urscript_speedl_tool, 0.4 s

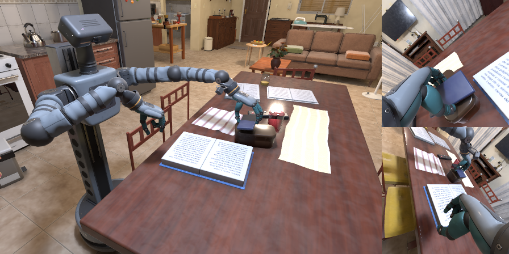R -134 438 722, 2 100 1, 94 -2 34, 21, tips 15 22 124, 16 72 125, 6 44 74, -10 40 66, -22 39 59. L 258 460 851, 17 98 -8, -90 19 40, 65, tips 15 -6 124, 20 -86 125, 4 -86 125, -13 -86 122, -28 -82 109. Camera 568, 1 50 86, 100 -1 0

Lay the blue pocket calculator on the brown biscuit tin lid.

speedl(in_tool([0.001, -0.001, -0.001, 0.00, 0.00, 0.00]), a=5) # right
rq_move(199) # right
set_thumb([0.000, 0.000, 0.000]) # right
set_index([0.000, 0.000, 0.000]) # right
set_middle([0.000, 0.000, 0.000]) # right
set_ring([0.000, 0.000, 0.000]) # right
set_little([0.000, 0.000, 0.000]) # right
speedl(in_tool([0.002, 0.008, 0.035, -0.02, 0.00, -0.03]), a=5) # left
rq_move(122) # left
set_thumb([-0.002, 0.048, 0.007]) # left
set_index([0.001, -0.025, 0.002]) # left
set_middle([-0.001, -0.010, 0.003]) # left
set_ring([0.000, -0.007, -0.001]) # left
set_little([0.000, 0.000, 0.000]) # left
